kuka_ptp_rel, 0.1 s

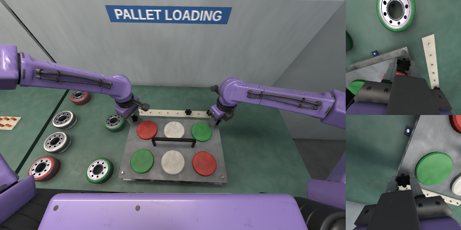R joints 104 56 67 120 -62 -91 -120, 432 -199 107, 0 0 -100, -49 87 0, 34. L joints 136 28 28 115 -44 -56 125, 448 184 106, 0 0 -100, 85 -53 -1, 34. Torso joints 803. Base. Head 0 57. Camera 120 1 645, 54 0 -84, 0 -100 0

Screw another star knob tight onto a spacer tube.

R: PTP_REL {A1 1.12, A2 -0.29, A3 -1.19, A4 -0.02, A5 0.24, A6 0.81, A7 11.34}
R: GRIP(20.5)
L: PTP_REL {A1 -1.55, A2 1.95, A3 2.10, A4 0.02, A5 -1.62, A6 -2.33, A7 -10.03}
L: GRIP(20.7)
